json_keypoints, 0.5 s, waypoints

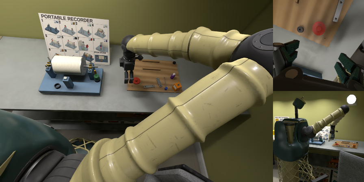R 627 -210 115, 0 1 -100, -92 -40 0, 112. Base. Camera 156 -325 752, 51 4 -86, 27 -96 11
{"arm": {"points": [627.5, -210.8, 235.2, 687.5, -184.0, 115.1, 566.3, -236.1, 115.3]}, "base": [0.0, 0.0, 0.000]}

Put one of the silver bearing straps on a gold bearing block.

{"arm": {"points": [656.3, -367.5, 174.5, 715.4, -338.5, 54.3, 596.8, -396.6, 54.6]}}
